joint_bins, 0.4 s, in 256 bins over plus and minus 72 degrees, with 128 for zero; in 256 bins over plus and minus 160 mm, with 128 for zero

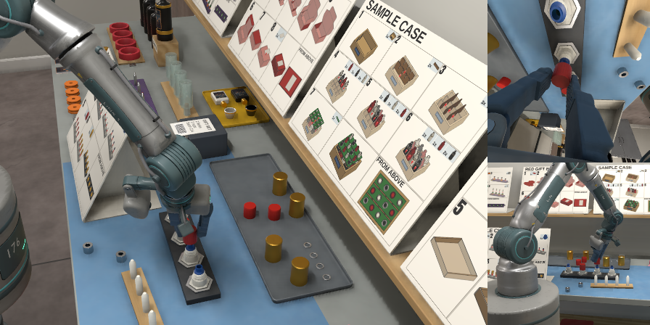R joints 15 38 101 29 52 -126, 564 -49 100, -2 39 -92, -100 0 2, 29. Torso joints 167. Base. Camera 713 -993 881, -2 84 -54, 100 4 2

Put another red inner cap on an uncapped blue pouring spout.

128 128 128 128 128 128 0 128 128 128 128
